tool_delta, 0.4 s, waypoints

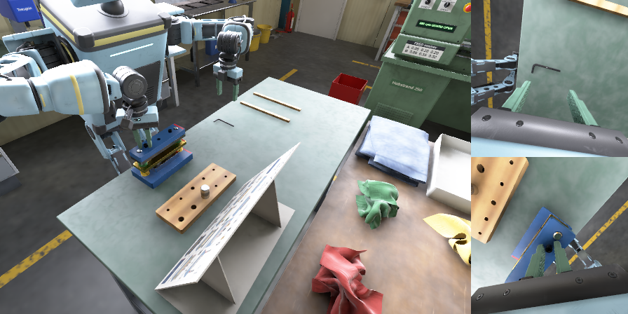R -269 517 628, 0 100 0, -97 0 -24, 19. L -12 509 959, 0 100 0, 81 0 -58, 70. Base. Camera 660, 3 67 74, 100 -4 0

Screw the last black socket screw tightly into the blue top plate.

R500500499500500390500 L500500500 B500500500
